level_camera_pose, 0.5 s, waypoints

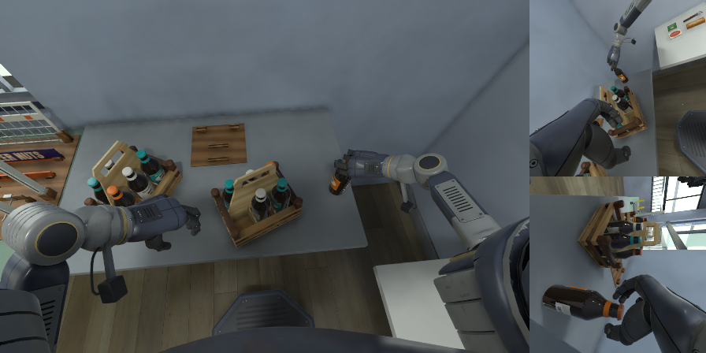R 264 678 434, -6 71 71, -100 1 -10, 44, tips 15 17 125, 24 76 126, 6 76 126, -10 40 66, -22 39 60. L -176 523 157, 0 100 0, -79 0 -61, 42, tips 15 -18 124, 24 -75 125, 6 -75 125, -10 -41 66, -21 -40 60. Base. Head -6 60. Camera 855, 0 87 50, 100 0 0
R566670359494571571400501490044t500500500i500500500m500500500r500500500l500500500 L456631289500600500421500439042t500500500i500500500m500500500r500500500l500500500 B500500500 E500500

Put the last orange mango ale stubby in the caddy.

R566670359494571570400501490031t500506500i500492500m500493500 Lr500500499
